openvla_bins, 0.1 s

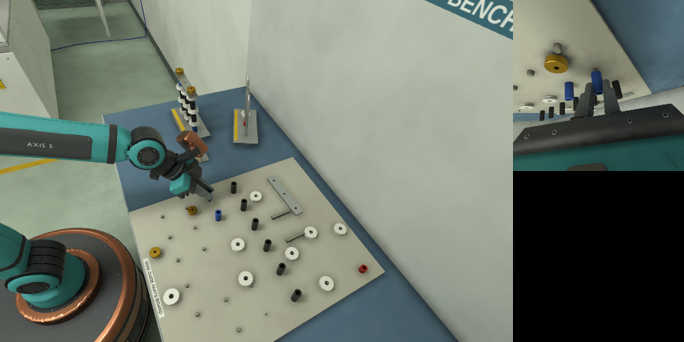R -139 63 795, 55 53 65, -4 -76 65, 16. Base. Camera 701, 10 -65 -75

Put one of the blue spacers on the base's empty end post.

133 113 127 128 126 125 0 128 128 128
